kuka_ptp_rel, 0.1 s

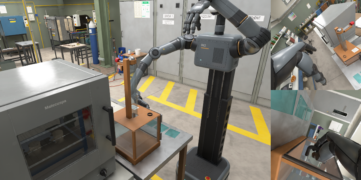R joints 68 45 -127 45 -129 -65 147, 633 -222 994, 83 43 -36, -46 89 1, 2, tips 17 37 122, 24 57 124, 6 54 123, -13 52 121. L joints 99 48 -40 93 73 -112 58, 568 82 1595, 0 0 -100, -100 0 0, 96, tips 17 13 122, 29 -106 124, 6 -107 125, -18 -107 121. Torso joints 880. Camera 1485 593 1725, -64 -65 -41, -70 71 -3

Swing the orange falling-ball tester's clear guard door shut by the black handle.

R: PTP_REL {A1 0.09, A2 0.07, A3 -0.03, A4 0.11, A5 -0.01, A6 0.02, A7 0.02}
R: GRIP(33.1)
R: SET_thumb({thumb_x 0.0, thumb_y -6.6, thumb_z 0.1})
R: SET_index({index_x 0.6, index_y 6.1, index_z 0.1})
R: SET_middle({middle_x 0.0, middle_y 3.7, middle_z 0.1})
R: SET_ring({ring_x -0.7, ring_y 8.0, ring_z 0.0})
